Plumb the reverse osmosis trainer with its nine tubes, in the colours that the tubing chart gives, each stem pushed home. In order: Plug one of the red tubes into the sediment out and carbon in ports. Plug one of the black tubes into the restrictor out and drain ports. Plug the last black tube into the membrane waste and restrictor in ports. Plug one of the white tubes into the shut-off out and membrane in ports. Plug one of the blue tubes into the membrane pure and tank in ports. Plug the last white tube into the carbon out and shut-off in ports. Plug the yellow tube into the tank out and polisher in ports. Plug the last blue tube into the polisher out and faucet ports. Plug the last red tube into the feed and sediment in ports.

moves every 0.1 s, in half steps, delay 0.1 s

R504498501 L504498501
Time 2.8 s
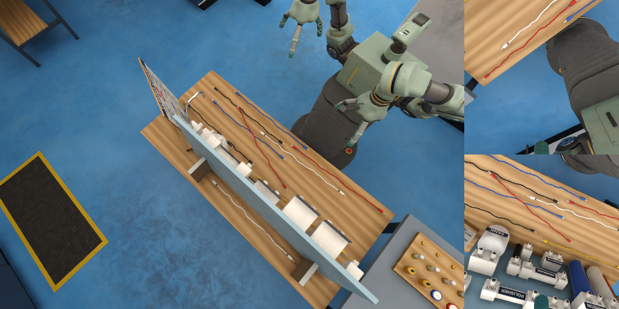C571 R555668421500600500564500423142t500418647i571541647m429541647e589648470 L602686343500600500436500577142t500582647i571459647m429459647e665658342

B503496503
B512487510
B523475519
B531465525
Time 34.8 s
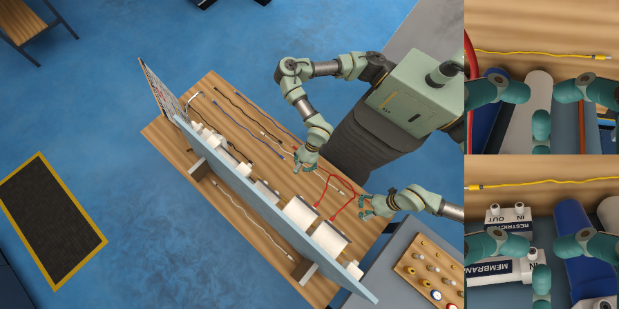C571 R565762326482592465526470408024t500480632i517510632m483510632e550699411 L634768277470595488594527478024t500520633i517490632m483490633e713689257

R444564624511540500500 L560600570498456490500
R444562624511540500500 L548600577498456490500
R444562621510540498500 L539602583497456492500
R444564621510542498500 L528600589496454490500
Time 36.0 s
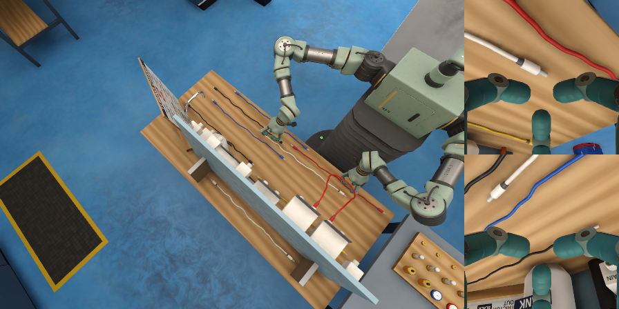C571 R537794384471596497460486410024t500480632i517510632m483510632e553712451 L640809313499596471588514544024t500520633i517490632m483490633e660715275

R442564620510542501500 L437522542500462494500
R441564618510542501500 L428510531501462493500
R442564617510540498500 L424502521501462493500
R448558608508536500500 L425494514504464493500
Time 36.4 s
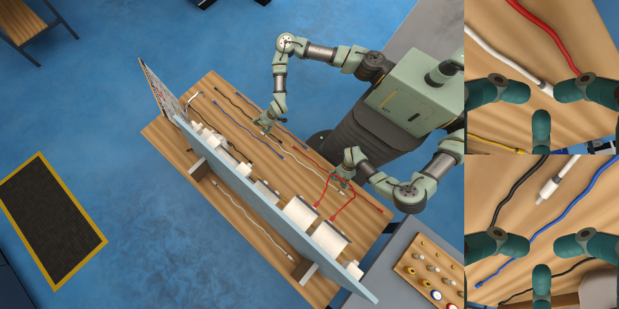C571 R528805402473596509440490421024t500480632i517510632m483510632e557715459 L629812319510595471578511562024t500520633i517490632m483490633e651716285

R455550595508532500500 L432492507504468493500
R470532565 L453492502
R485516536503512500500 L476494502
hold
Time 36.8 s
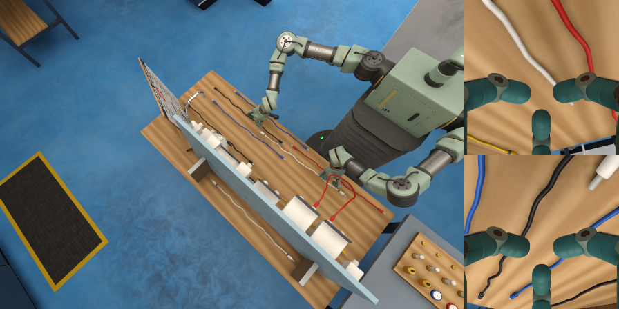C571 R522811415475595516430493429024t500480632i517510632m483510632e558717461 L621812320517595475569507572024t500520633i517490632m483490633e647716289

L500496500500498500500
hold
hold
hold
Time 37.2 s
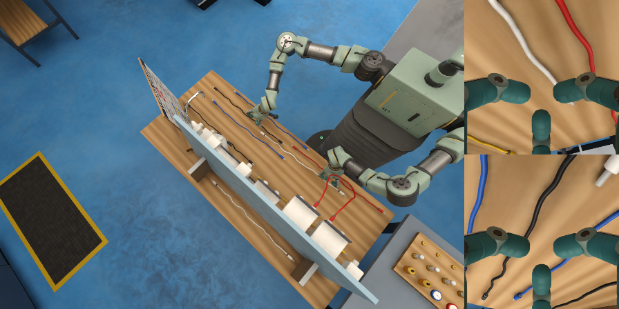C571 R522812415475595516429493430024t500480632i517510632m483510632e558717462 L620811320517595475568507573024t500520633i517490632m483490633e647716289

hold
B500496500
B500488500
B500479500
B500471500
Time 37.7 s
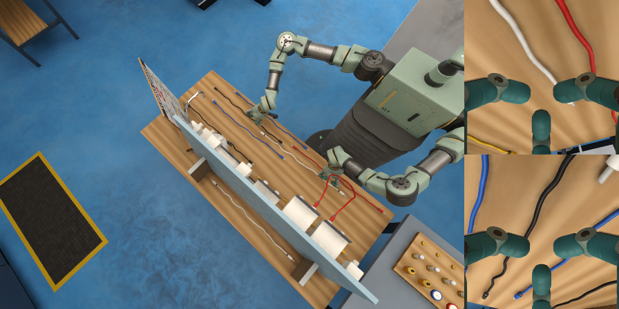C571 R520811417474595516429493430024t500480632i517510632m483510632e555717465 L619811322517595475568507573024t500520633i517490632m483490633e643716292

B499463500
B499456500
B499450500
B500446500
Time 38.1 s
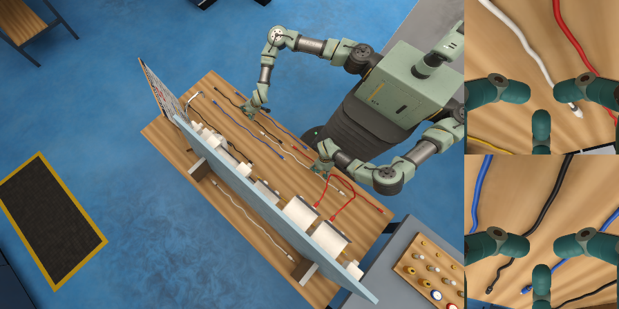C571 R508812429475595516429493430024t500480632i517510632m483510632e542717477 L606811334517595475568507573024t500520633i517490632m483490633e631716305

B499443500
B499441500
R503496500 B499440500
B500440499
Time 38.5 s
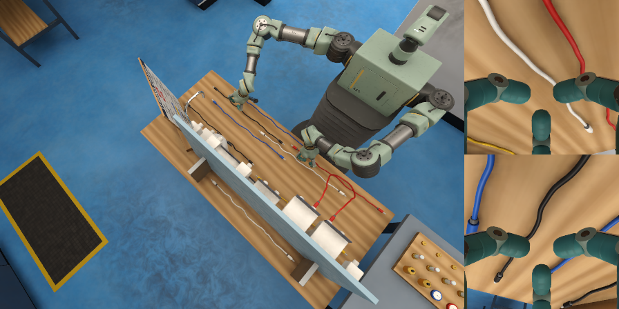C571 R490812446475595516429493430024t500480632i517510632m483510632e525717495 L589811351517595475568507573024t500520633i517490632m483490633e613716322

L503498500 B499441499
B499445500
B499449500
B500455500
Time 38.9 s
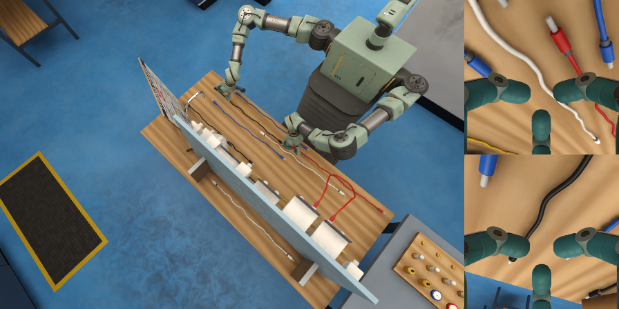C571 R473812464475596516429493430024t500480632i517510632m483510632e508717511 L571811369517595475568507573024t500520633i517490632m483490633e596716339

B500461500
B500469500
B499477500
B500486500
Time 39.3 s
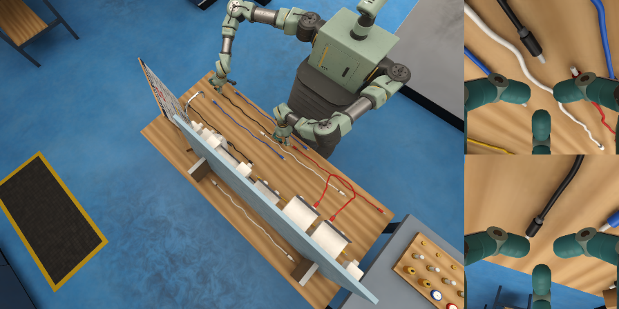C571 R462812474475596516429493430024t500480632i517510632m483510632e498717521 L560811379517595475568507573024t500520633i517490632m483490633e587716348

B500494500
hold
hold
hold
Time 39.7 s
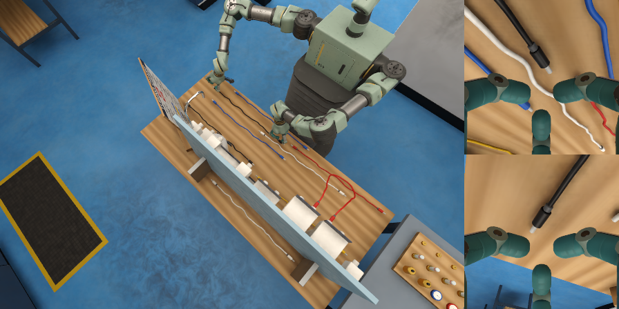C571 R460811476475595516429493430024t500480632i517510632m483510632e497717522 L559811381517595475568507573024t500520633i517490632m483490633e586716349

hold
hold
hold
hold
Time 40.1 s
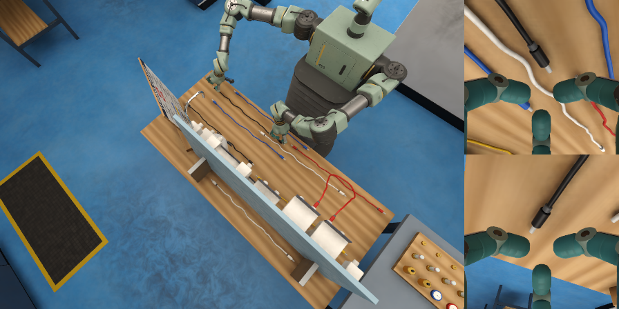C571 R460812476475595516429493430024t500480632i517510632m483510632e497717522 L559811381517595475568507573024t500520633i517490632m483490633e585716350

hold
R500520500500498500500 L501520501506502506500
R497546500500496500500 L497542503510504510500
R496566501 L497558503510504513500
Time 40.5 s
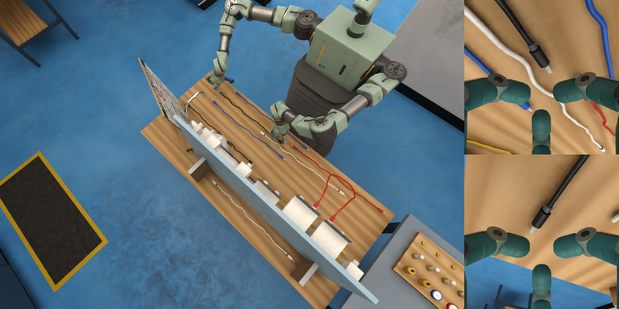C571 R460813476475595516429493430024t500480632i517510632m483510632e496718521 L559813381516596476569507572024t500520633i517490632m483490633e586718349

R497568500 L496562501509504511500
R500558500 L499552501
R501544501 L503540503
L507524507
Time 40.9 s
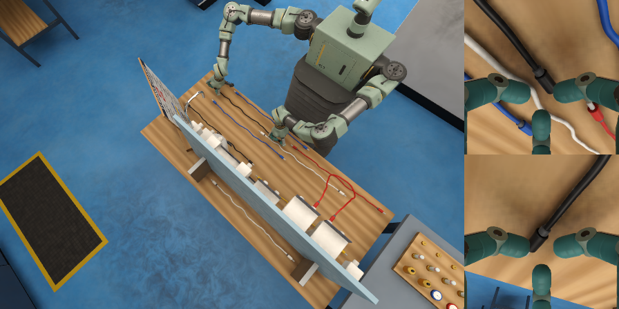C571 R459824476475595516430494429024t500480632i517510632m483510632e495722517 L558822381511597480569507572024t500520633i517490632m483490633e589727347

R504512501 L511514511
R503502500 L511514511
Ri501500501 L510516507
Ri501500502 L507514504
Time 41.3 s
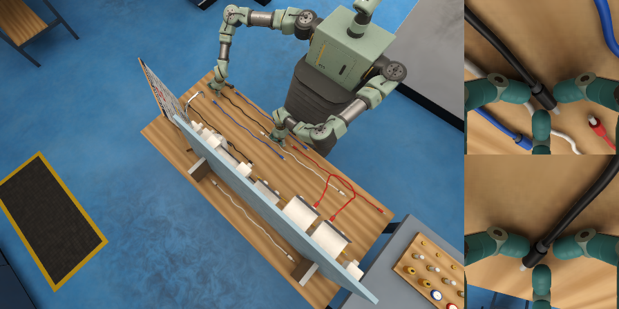C571 R459826476475595515430493429023t500480632i516510631m483510632e495723516 L559825383510598480570507571024t500520633i517490632m483490633e589729348

hold
Ri502500503 Li501500501
hold
R503500503501500501500i503500503 Li502500502
Ri503501503
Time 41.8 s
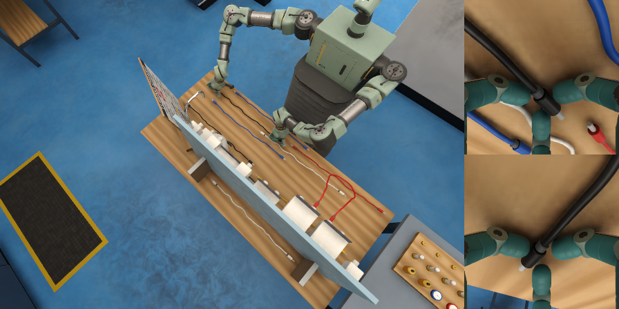C571 R459826476475596515430493429023t500480632i516509631m483510632e495723516 L559827383510598481570507571023t500520632i516490631m483490633e589730348

R503500503i504501503
Ri504501504 Li503501503
Rt500504500i499499502m503498500 Lt500496500i499502502m503502500
Rt500505500i497498501m504498500 Lt500495500i498503501m504503500
Rt500505500i497498501m504498500 Li497503501m504503500
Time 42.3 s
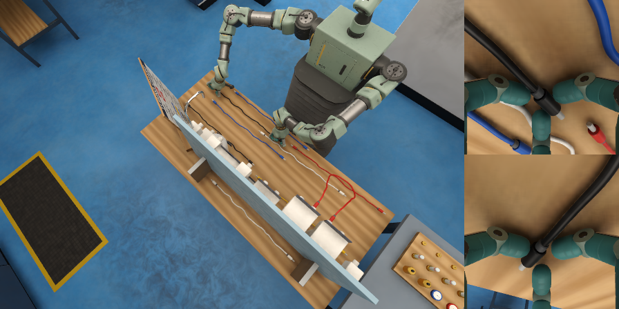C571 R459826476474595515430493429020t500482632i515509632m484509633e495723516 L559826383510598481570507571020t500518633i515490632m484491633e589730348

Rt500499500i497498501m500499500 Lt500501500i501500501m500501500
Rt500502499i498498499m503497498 Lt500496497i496504497m506504495
Rt500507495i493495494m509493493 Lt500491494i490507492m512508490
Rt500512492i488492489m515490488 Lt500487491i485510488m516510486
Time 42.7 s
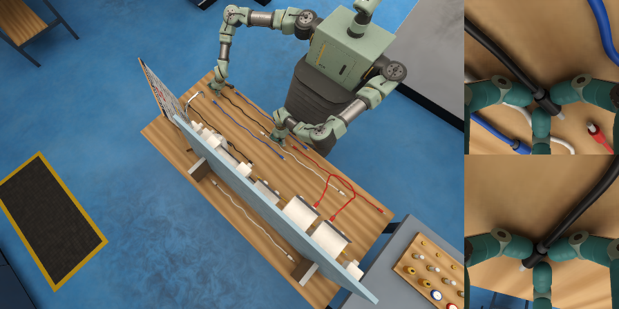C571 R459826476474595516430493429015t500483632i511507632m486509632e495723516 L559827383510598481570507571016t500516632i513492631m487491632e589730348

Rt500513492i487491489m515489487 Lt500487493i487509490m514510488
Rt500512494i489492492m511491491 Lt500489495i490508493m509509492
Rt500509496i492493495m505492495 Lt500492496i493506495m505508495
R501494501t500510495 Lt500491496i492507495m505508495
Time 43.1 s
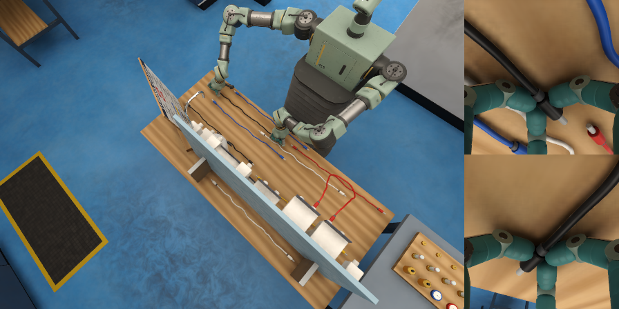C571 R459826476474595516430493429009t500484631i509507630m495509629e495723516 L559827383510598481570507571009t500515631i509492629m494491629e589730348

R501488501i492493494m505491495 L501490499t500489495i490508493m507510493
R501478501m505491494 L503482500t500487493i489509491m509511491
R501466501 L503468500t500488493i489509491m508510491
R501456501 L504456499t500490495i492508494m506509494
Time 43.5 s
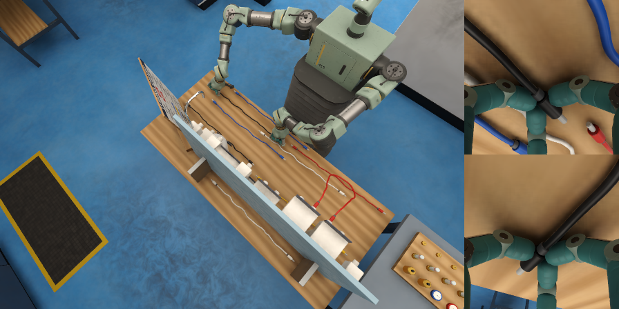C571 R459825476474595516430493429009t500484632i508507631m495509630e495722517 L559826383510598480570507571009t500515631i509492630m495491630e589728348

R501446501 L504446499
R501442501t500511495i491493493 L506442497
R501454501t500512493i489492491m507490492 L504456499t500489494i491508493m506509493
R501472501t500513493i488491490m508489491 L504472499
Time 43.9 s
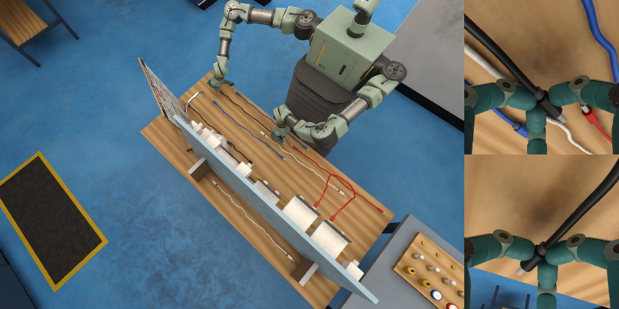C571 R459817476474595516430493429009t500485632i509507631m495509630e496719521 L559818383510598480570507571009t500515632i509492631m495491631e588721347

Rt500515491i486489488m510488489 Lt500488493i489509491m508510491
Lt500487492i488510490m509511490
Lt500485491i486511488m511512488
hold
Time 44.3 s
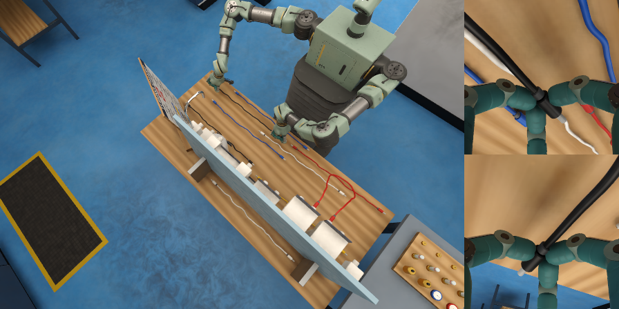C571 R459815476474595516430493429008t500485632i509507631m496510630e497719521 L559816383510598480570507571009t500515632i509492631m495491631e588720346

R504494496500498500500 L504496496501502501500
R517486474499488499500 L511486480501510501500
R532476444497478497500 L519474460501522504500
R548466413494466497500e485490469 L527462440503534506500
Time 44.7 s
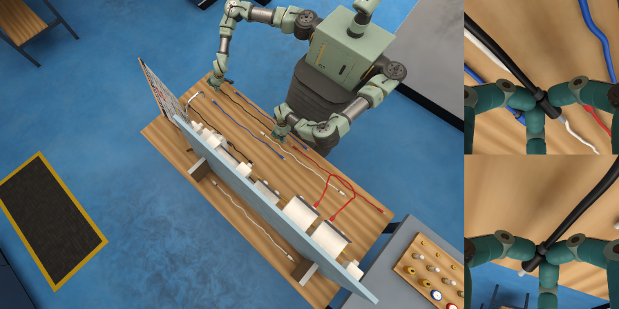C571 R460814475474596515432493427008t500485632i509508631m496510630e496719521 L560815382509598481571507570009t500514632i509492631m496491630e590719344

R561458392494460497500t500513492i487490489m508488490 L533454426503542506500t500489494i490509492m506510493
R566454380494454497500t500511494i490492492m505490493 L534450419503546506500i491508493m505510493e584472428
R569454375496454496500 L533450418503546506500e594474429
R570458376494452494500 L530450420503548506500
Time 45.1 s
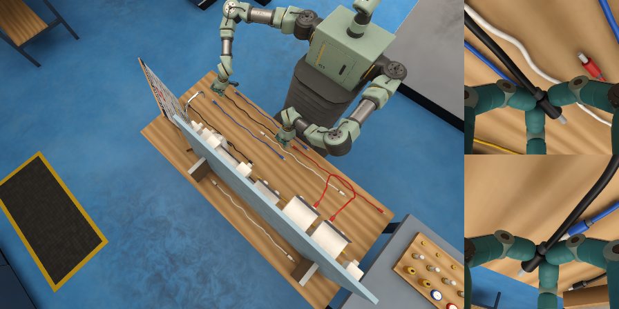C571 R468809458473596506449492414008t500485632i508508631m496510630e493717514 L564808370502598481585508553009t500514632i509492631m496491631e603714333

R573458376494452494500 L527450423503548508500
R579466379491452494500 L526456428502548507500
R582468379493454496500 L523460430502546507500
R583470380493454496500 L516462435502546507500
